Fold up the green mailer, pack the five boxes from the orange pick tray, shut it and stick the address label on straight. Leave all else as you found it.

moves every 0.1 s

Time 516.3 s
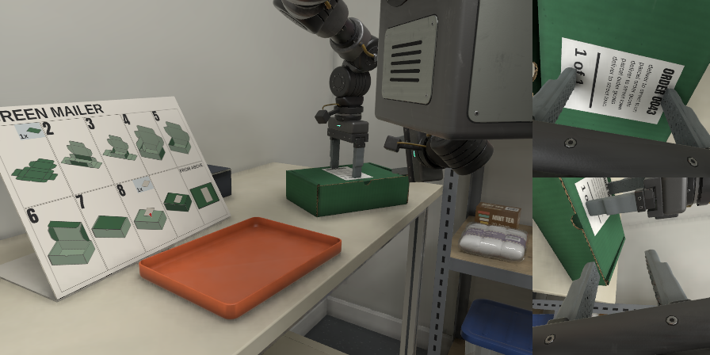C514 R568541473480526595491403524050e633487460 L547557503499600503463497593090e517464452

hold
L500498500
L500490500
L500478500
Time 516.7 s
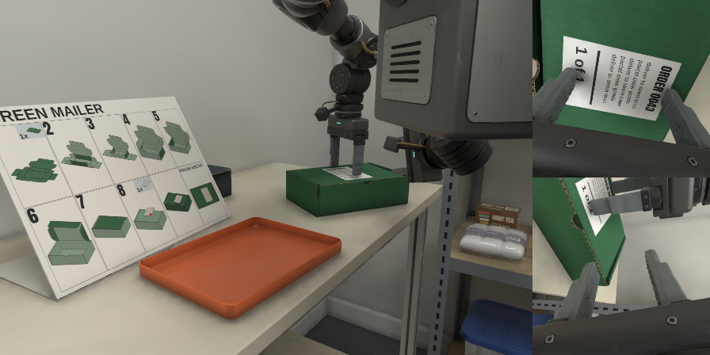C514 R568542474480526595491403524050e632487460 L547555503499600502463497593091e517463452

L501468499
L500456499e496467497
L500450499e497462495
L500453500
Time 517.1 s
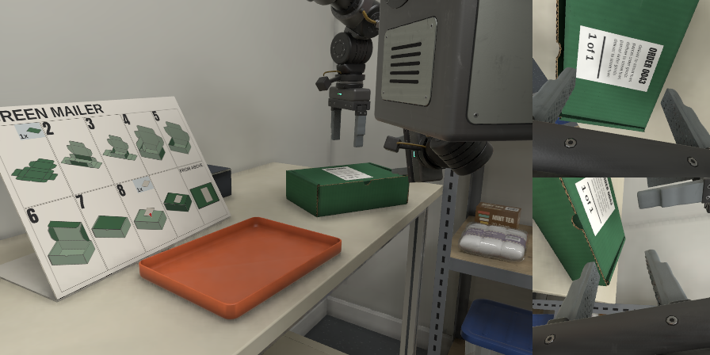C514 R568541473480526595491403524050e633487460 L547539503499600503463497593091e515450451

L500464500
L500480500
hold
hold
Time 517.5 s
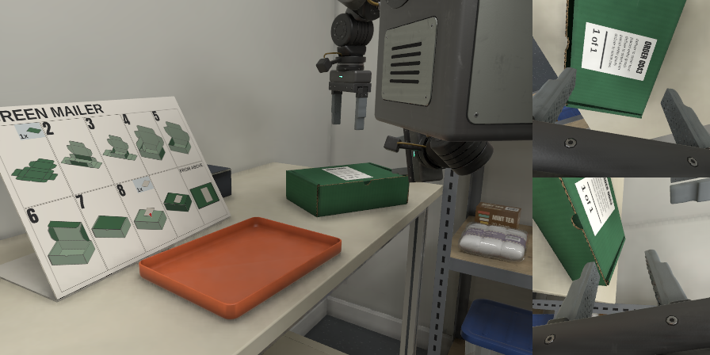C514 R568541473480526595491403524050e633487460 L547529503499600502463497593091e516444450

hold
hold
hold
hold
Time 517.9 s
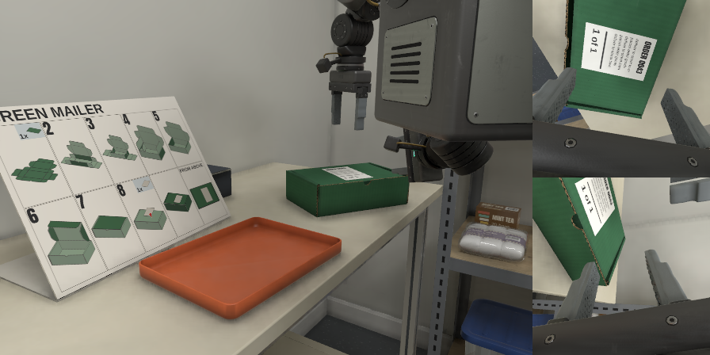C514 R568541473480526595491403524050e633487460 L547529503499600502463497593091e516444450

hold
hold
hold
hold
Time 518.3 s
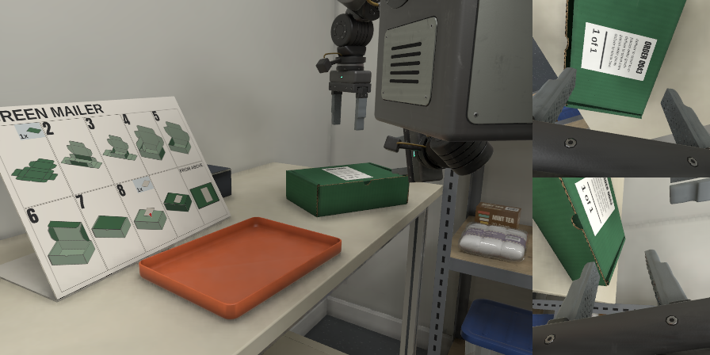C514 R568541473480526595491403524050e633487460 L547529503499600502463497593091e516444450

done
